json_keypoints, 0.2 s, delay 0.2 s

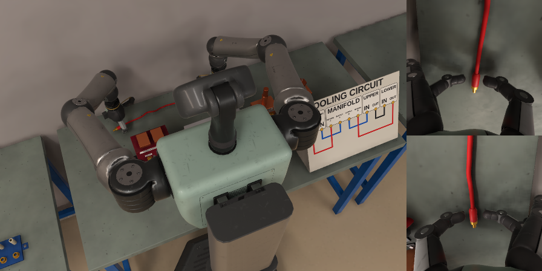R 641 -236 9, 1 -2 -100, 98 -18 1, 30, tips 0 -25 129, 23 102 129, 0 23 131, -23 100 132. L 643 235 9, 1 2 -100, -97 -22 -1, 30, tips 0 24 129, 23 -100 132, 0 -23 131, -23 -99 133. Base. Camera -386 194 1372, 52 -17 -84, -37 -93 -4
{"right": {"points": [640.3, -233.7, 128.9, 616.7, -231.2, 8.6, 665.9, -240.1, 9.2], "thumb": [0.0, -24.6, 128.8], "index": [23.0, 102.4, 129.1], "middle": [0.0, 23.1, 130.6], "ring": [-23.0, 99.8, 131.7]}, "left": {"points": [641.8, 233.3, 129.0, 618.8, 229.6, 8.7, 667.2, 240.8, 9.4], "thumb": [0.0, 24.4, 128.8], "index": [23.0, -99.9, 131.6], "middle": [0.0, -23.0, 130.7], "ring": [-23.0, -98.5, 132.8]}, "base": [0.0, 0.0, 0.000]}

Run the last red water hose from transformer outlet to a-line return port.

{"right": {"points": [639.5, -233.7, 124.2, 615.8, -230.9, 4.0, 664.8, -240.5, 4.5], "thumb": [0.0, -24.4, 128.7], "index": [23.0, 102.5, 129.6], "middle": [0.0, 23.2, 130.5], "ring": [-23.0, 103.9, 127.6]}, "left": {"points": [639.5, 237.2, 123.2, 616.5, 232.8, 3.0, 664.6, 243.4, 3.5], "thumb": [0.0, 24.3, 128.8], "index": [23.0, -102.9, 128.6], "middle": [0.0, -22.5, 130.4], "ring": [-23.0, -101.9, 129.4]}}
